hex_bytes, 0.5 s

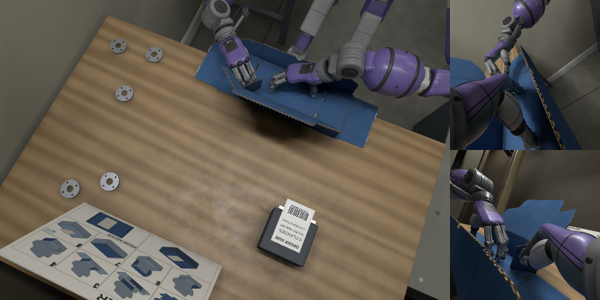R 74 949 506, 44 71 -55, 9 -64 -76, 0, tips 15 45 123, 21 51 126, 5 49 124, -13 51 122. L 199 977 491, -8 99 -15, 95 3 -33, 96, tips 16 14 121, 21 -101 126, 4 -106 125, -13 -107 122. Base. Camera 1792, -1 96 29, 100 1 0

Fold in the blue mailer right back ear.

63F6995B49408B1600FFF80080080080080080080080080080080080080080080080080080015E800800800800800800800800800800800800800800800
